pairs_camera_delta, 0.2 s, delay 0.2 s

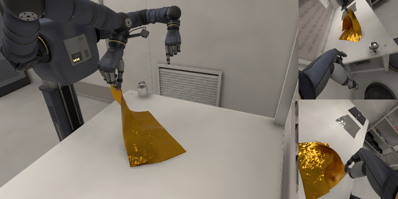R -114 -48 779, 9 84 53, -46 51 -73, 0, tips 16 40 123, 17 53 124, 7 45 63, -10 43 56, -22 42 51. L 103 -209 1086, 7 86 50, 17 -50 85, 72, tips 15 12 123, 15 -106 124, 6 -44 74, -10 -40 66, -21 -39 60. Camera 1381, -8 -87 -49

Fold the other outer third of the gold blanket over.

R: position x=+0 y=+0 z=+0 thumb thumb_x=+4 thumb_y=+31 thumb_z=-16 index index_x=+6 index_y=-29 index_z=-17 middle middle_x=+0 middle_y=+0 middle_z=+0 ring ring_x=+0 ring_y=+0 ring_z=+0 little little_x=+0 little_y=+0 little_z=+0 | L: grip=-1 thumb thumb_x=+0 thumb_y=+0 thumb_z=+0 index index_x=+0 index_y=+0 index_z=+0 middle middle_x=-1 middle_y=+0 middle_z=+0 ring ring_x=+0 ring_y=+0 ring_z=+0 little little_x=+0 little_y=+0 little_z=+0
